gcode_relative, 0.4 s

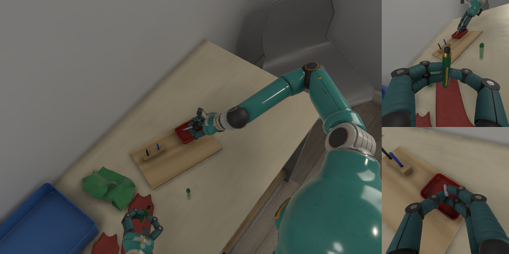R 584 -231 809, 71 7 -70, 16 -99 6, 0, tips 0 -7 145, 12 10 147, -12 2 144. L 539 153 891, 41 -85 -34, -88 -27 -40, 7, tips 0 14 129, 12 -11 130, -12 -11 130. Base. Camera 182 417 2010, 29 -46 -84, -88 -48 -4

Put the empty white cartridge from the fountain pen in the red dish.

T1 G91 G1 X0.0 Y0.0 Z0.0 A0.0 B0.0 C0.0 S16.7
T1 M100 (thumb) 0.0 -10.9 0.2
T1 M100 (index) 0.0 8.8 -0.1
T1 M100 (middle) 0.0 12.3 1.6
T2 G91 G1 X0.0 Y0.0 Z0.0 A0.0 B0.0 C0.0 S0.0
